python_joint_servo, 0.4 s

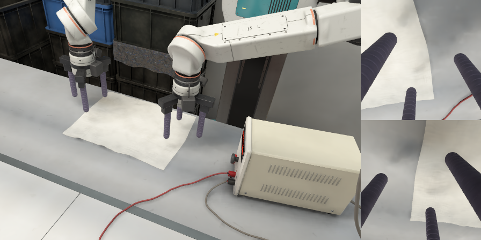R joints 130 62 25 104 -59 -70 -10, 546 -431 48, -1 0 -100, -84 54 0, 90. L joints 95 5 71 85 -59 -85 102, 551 -117 48, -1 0 -100, 2 100 0, 90. Torso joints 685. Camera 1152 67 569, -75 -24 -62, -36 93 8
right.servo_j([2.275, 1.083, 0.430, 1.821, -1.028, -1.213, -0.168])
right.gripper.move(0.090)
left.servo_j([1.654, 0.086, 1.235, 1.484, -1.021, -1.484, 1.776])
left.gripper.move(0.090)
torso.move(0.685)

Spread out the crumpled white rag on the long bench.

right.servo_j([2.266, 1.077, 0.438, 1.809, -1.022, -1.211, -0.198])
left.servo_j([1.656, 0.085, 1.234, 1.476, -1.020, -1.483, 1.768])
